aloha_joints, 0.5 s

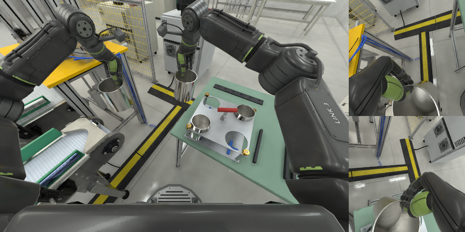R joints 98 13 -82 63 80 -86 38, 596 -35 284, -27 -5 -96, 94 21 -28, 0, tips 16 35 124, 21 48 125, 5 48 124, -13 47 122, -28 49 110. L joints 89 46 -67 90 76 -96 38, 534 241 285, -29 0 -96, -96 5 29, 0, tips 15 -36 123, 21 -47 125, 4 -49 124, -13 -47 122, -28 -48 110. Torso joints 432. Base. Head 0 52. Camera 105 2 593, 61 0 -79, 0 -100 0
[1.551, 0.800, -1.164, 1.577, 1.330, -1.676, 0.664, 0.00, 0.015, -0.036, 0.123, 0.021, -0.047, 0.125, 0.004, -0.049, 0.124, -0.013, -0.047, 0.122, -0.028, -0.048, 0.110, 1.718, 0.229, -1.427, 1.102, 1.396, -1.494, 0.657, 0.00, 0.016, 0.035, 0.124, 0.021, 0.048, 0.125, 0.005, 0.048, 0.124, -0.013, 0.047, 0.122, -0.028, 0.049, 0.110, 0.432, 0.000, 0.000, 0.000, -0.001, 0.902]

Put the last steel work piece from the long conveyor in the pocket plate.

[1.556, 0.797, -1.163, 1.569, 1.338, -1.686, 0.661, 0.00, 0.019, -0.059, 0.114, 0.019, -0.029, 0.115, 0.005, -0.043, 0.120, -0.013, -0.047, 0.122, -0.028, -0.048, 0.110, 1.723, 0.221, -1.425, 1.089, 1.403, -1.506, 0.651, 0.00, 0.018, 0.058, 0.114, 0.019, 0.032, 0.116, 0.005, 0.041, 0.120, -0.013, 0.047, 0.122, -0.028, 0.049, 0.110, 0.432, -0.021, -0.085, -0.295, -0.001, 0.902]
